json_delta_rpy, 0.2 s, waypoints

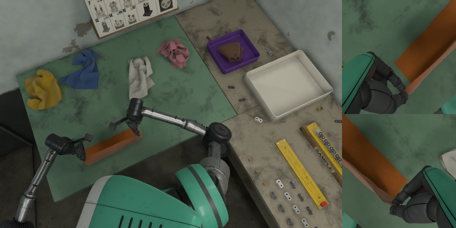R 407 -125 929, -48 -5 -88, 86 19 -48, 0, tips 15 40 126, 17 53 126, 6 45 63, -11 43 56, -22 42 51. L 405 122 929, -48 6 -88, -86 19 48, 0, tips 15 -39 123, 17 -54 125, 6 -45 63, -10 -43 56, -22 -42 51. Base. Camera -5 -93 2042, 35 -17 -92, -45 -89 0

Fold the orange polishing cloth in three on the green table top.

{"right": {"position": {"x": 1.6, "y": 0.3, "z": 0.3}, "rotation": {"roll": -3.0, "pitch": 8.0, "yaw": -3.7}, "thumb": {"thumb_x": 1.4, "thumb_y": 16.5, "thumb_z": -5.6}, "index": {"index_x": 2.5, "index_y": -17.0, "index_z": -6.1}, "middle": {"middle_x": 0.0, "middle_y": -0.3, "middle_z": 0.1}, "ring": {"ring_x": -0.2, "ring_y": 0.3, "ring_z": -0.2}, "little": {"little_x": 0.6, "little_y": -0.8, "little_z": 0.2}}, "left": {"position": {"x": 2.2, "y": 0.2, "z": 0.3}, "rotation": {"roll": 2.8, "pitch": 7.8, "yaw": 3.7}, "thumb": {"thumb_x": 0.3, "thumb_y": -8.8, "thumb_z": -3.0}, "index": {"index_x": 1.3, "index_y": 8.6, "index_z": -3.9}, "middle": {"middle_x": 0.0, "middle_y": 0.0, "middle_z": -0.1}, "ring": {"ring_x": -0.2, "ring_y": -0.3, "ring_z": -0.2}, "little": {"little_x": 0.4, "little_y": 0.1, "little_z": 0.0}}}
